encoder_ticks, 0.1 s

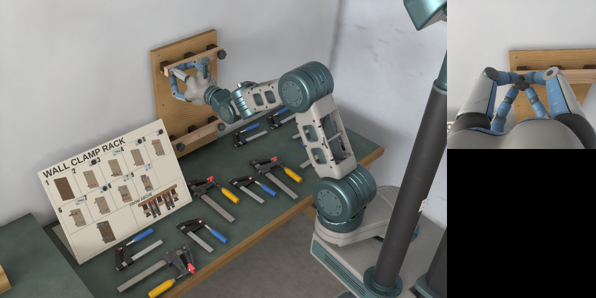R joints -76 68 26 107 2 -43 138, 738 241 416, 99 11 0, 8 -69 -72, 25, tips 0 -21 156, 22 0 157, 0 23 157, -22 0 156. Torso joints 557. Base. Camera -404 855 1119, 65 -45 -61, -57 -82 0
1185,2822,2348,3267,2066,1554,3613,25,0,-21,156,22,0,157,0,23,157,-22,0,156,557,0,0,2048

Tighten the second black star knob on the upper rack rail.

1185,2823,2347,3266,2067,1555,3619,11,0,-11,152,5,0,149,1,6,149,-6,0,149,557,0,0,2048
